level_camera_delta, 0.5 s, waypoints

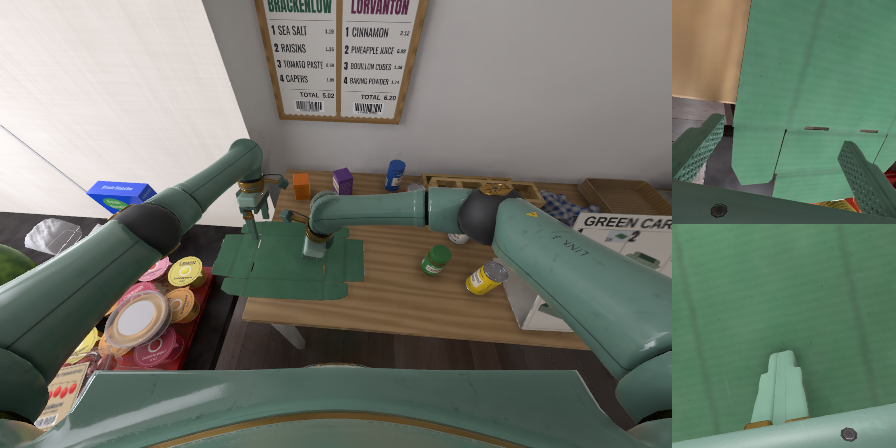R -85 572 305, -34 94 1, 4 0 100, 0. L -231 558 396, -2 94 -35, -4 -35 -94, 100. Base. Head 0 54. Camera 589, 0 81 58, 100 0 0

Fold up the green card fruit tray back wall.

R500510500500500500501 L500515494500500500500 B500500500
